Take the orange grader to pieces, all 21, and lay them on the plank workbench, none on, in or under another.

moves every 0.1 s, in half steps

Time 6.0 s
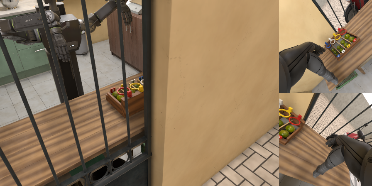C535 R398627523500600500548500412081t513490603i518589604m503590605r489590602l476588586e312596548 L472609604500600500452500588081t513510603i518411604m503410605r489410602l476412586e462595694

R497498502 L497498502
B502503501
B509511504
B517521509
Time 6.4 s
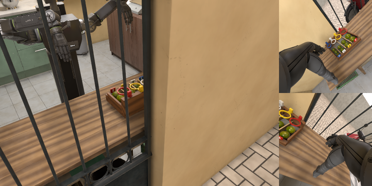C535 R401626523500600500548500412081t513490603i518589604m503590605r489590602l476588586e314596547 L475609605500600500452500588081t513510603i518411604m503410605r489410602l476412586e464595694

R509502499 L509504499 B525531513
B531540516
B536546518
B539550520
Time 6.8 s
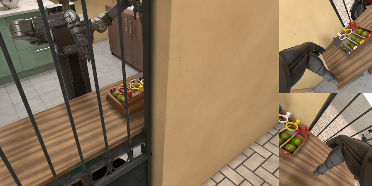C535 R431627522500600500553500415081t513490603i518589604m503590605r489590602l476588586e339596542 L500610607500600500447500585081t513510603i518411604m503410605r489410602l476412586e482595696

B539550520
B537548519
B533543517
B528536514
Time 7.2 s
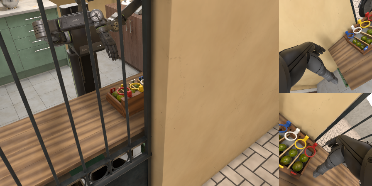C535 R463627523499600500557500418081t513490603i518589604m503590605r489590602l476588586e371596538 L528610612499600500443500582081t513510603i518411604m503410605r489410602l476412586e505595700

B521527511
B513516507
hold
hold
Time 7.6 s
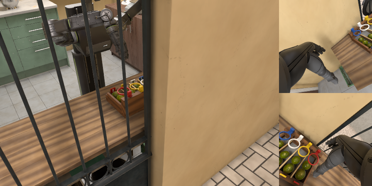C535 R472627524499600500558500419081t513490603i518589604m503590605r489590602l476588586e382596537 L535610614500600500442500581081t513510603i518411604m503410605r489410602l476412586e514595702

hold
hold
hold
hold
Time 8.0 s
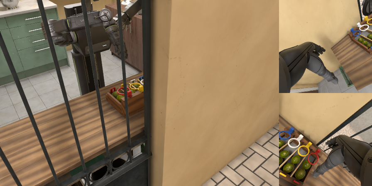C535 R472627524499600500558500419081t513490603i518589604m503590605r489590602l476588586e383596537 L535610614500600500442500581081t513510603i518411604m503410605r489410602l476412586e514595702

hold
hold
hold
hold
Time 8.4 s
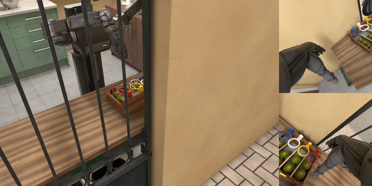C535 R471627524500600500558500419081t513490603i518589604m503590605r489590602l476588586e383596537 L535609614500600500442500581081t513510603i518411604m503410605r489410602l476412586e514595702

hold
R498496501 L498496501
R496486500e502488499 L496486500e501486497
R496468500e502470499 L496468500e501468497
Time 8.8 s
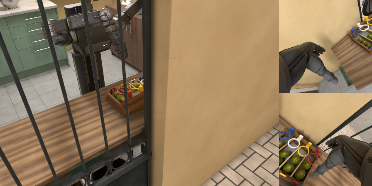C535 R472626524499600500558500419081t513490603i518589604m503590605r489590602l476588586e383596537 L535609614500600500442500581081t513510603i518411604m503410605r489410602l476412586e514595702

R496450500e502454499 L496450500e499450498
R497438502e503444501 L497436502e498440497
R498434501e504442502 L497432502e498438497
R498436501e504442502 L497434502e498438497
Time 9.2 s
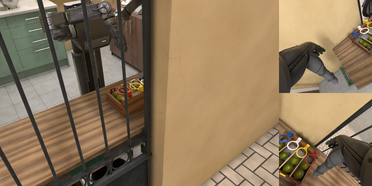C535 R472616524500600500558500419081t513490603i518589604m503590605r489590602l476588586e383587537 L535599614500600500442500581081t513510603i518411604m503410605r489410602l476412586e513586702

R497444499e502446499 L497446499e501444497
R496462500e501456497 L497462499e503456501
hold
hold
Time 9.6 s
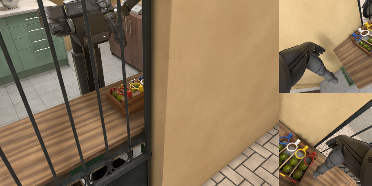C535 R472610524500600500558500419081t513490603i518589604m503590605r489590602l476588586e383580537 L535593614500600500442500581081t513510603i518411604m503410605r489410602l476412586e514579702

hold
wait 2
Lr500501500
Li501500500m501500500r500517501l501507503
Li502500500r501544490l503531505
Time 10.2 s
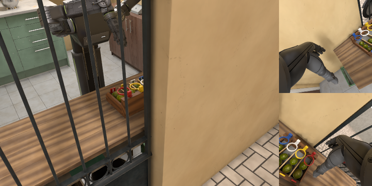C535 R472610524500600500558500419081t513490603i518589604m503590605r489590602l476588586e383579537 L535593614500600500442500581081t513510603i518411604m504410605r489414603l477414587e514578702

Lm502500500r502553464l506551488
Lr502536457l505545464
Ll505522461
Ll501503477
